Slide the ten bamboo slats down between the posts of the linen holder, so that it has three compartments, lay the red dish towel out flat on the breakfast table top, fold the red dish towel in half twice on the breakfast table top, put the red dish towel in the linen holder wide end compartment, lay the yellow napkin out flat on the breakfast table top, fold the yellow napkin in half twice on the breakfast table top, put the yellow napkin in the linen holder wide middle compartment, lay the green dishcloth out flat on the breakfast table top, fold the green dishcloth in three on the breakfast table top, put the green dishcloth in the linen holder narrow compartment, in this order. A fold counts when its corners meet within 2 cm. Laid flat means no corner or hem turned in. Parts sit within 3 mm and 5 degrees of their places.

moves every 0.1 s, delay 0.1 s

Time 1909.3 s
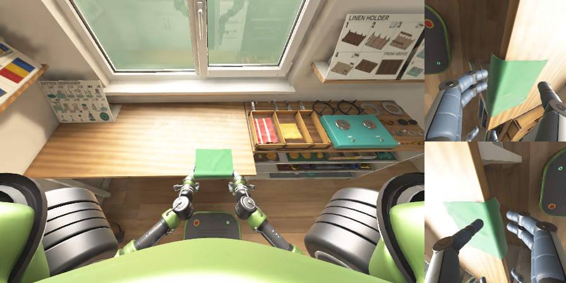C558 R528702311487588545491544411040t500471645i512528647m488528647e587639207 L474702311513588546492455589089t500585640i512479647m488479646e408641211 E500558

Lt500510493
Lt500507495
hold
Rt500489500i500493500m500493500
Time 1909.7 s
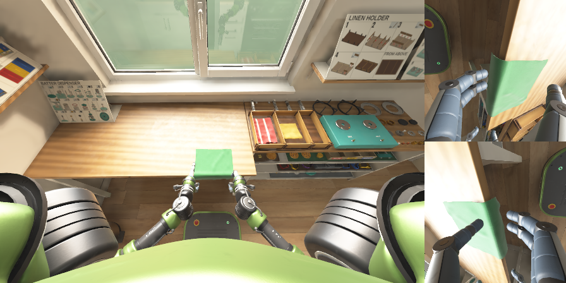C558 R528702311487588545491544411040t500471645i512528647m488528647e587639207 L474702311513588546492455589100t500596634i512479647m488479646e408641211 E500558

Rt500470500
Rt500478502
Rt500477499
Rt500478496
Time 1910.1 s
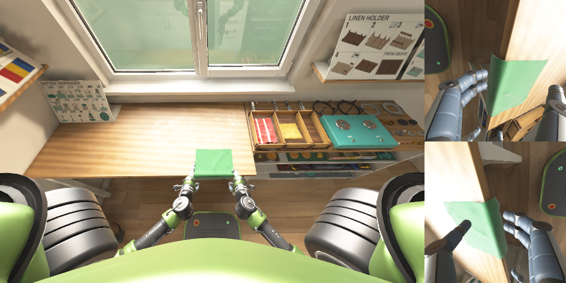C558 R528702311487588545491544411058t500447647i512522647m488522647e587639207 L474702311513588546492455589101t500597632i512479647m488479646e408641211 E500558

Rt500479495
Rt500483496
Rt500487497
Rt500489496
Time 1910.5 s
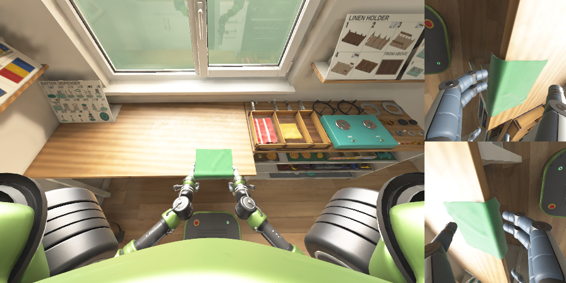C558 R528702311487588545491544411082t500422642i512521647m488521647e587639207 L474702311513588546492455589101t500597632i512479647m488479646e408641211 E500558

Rt500488495
Rt500488494
Rt500490494
hold
